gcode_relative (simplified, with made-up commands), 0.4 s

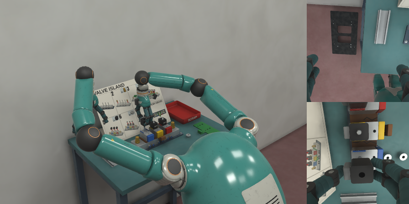R 536 20 140, -1 1 -100, -100 0 1, 40, tips 0 -28 145, 12 29 146, -12 28 146. L 470 346 261, 0 0 -100, 0 -100 0, 126, tips 0 75 145, 12 -74 147, -12 -74 147. Base. Camera -750 920 1007, 72 -54 -44, -61 -79 -3

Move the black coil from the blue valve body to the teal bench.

T1 G91 G1 X-31.0 Y33.3 Z0.9 A0.0 B0.0 C0.0 S24.9
